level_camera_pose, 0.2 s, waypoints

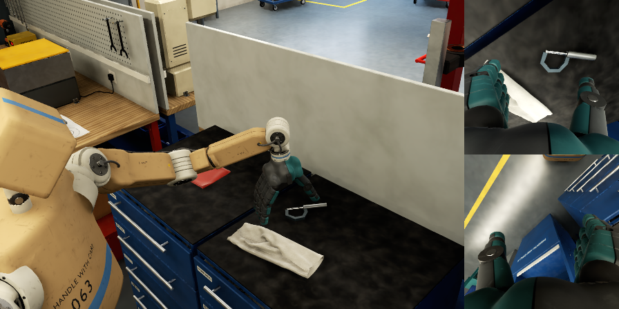R 171 899 421, 0 100 0, 7 0 100, 156, tips 0 -96 181, 43 93 184, 14 93 184, -14 93 184, -43 93 184. L 112 918 1198, 9 100 0, 97 -9 22, 156, tips 0 96 180, 43 -93 184, 14 -93 184, -14 -93 184, -43 -93 184. Camera 1001, -4 52 86, 100 7 0
R543725355500600500507500600156t500500500i500500500m500500500r500500500l500500500 L528730549509600500597491522156t500500500i500500500m500500500r500500500l500500500

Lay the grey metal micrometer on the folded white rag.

R542725355500600500507500600156 L537731555506600501596494527156l500499500
